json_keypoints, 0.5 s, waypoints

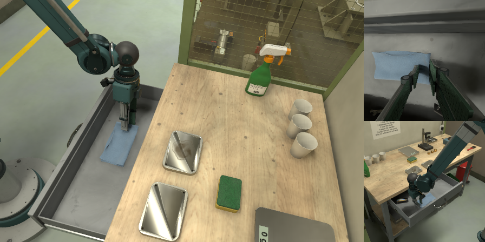R 340 632 31, 14 -15 -98, -69 69 -21, 30. Camera 974 412 870, -49 39 -78, 53 84 9
{"arm": {"points": [322.6, 649.9, 148.9, 357.3, 614.5, 36.7, 322.6, 649.4, 26.3]}}

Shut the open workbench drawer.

{"arm": {"points": [359.4, 553.0, 291.9, 376.8, 535.0, 171.9, 341.3, 570.7, 172.0]}}
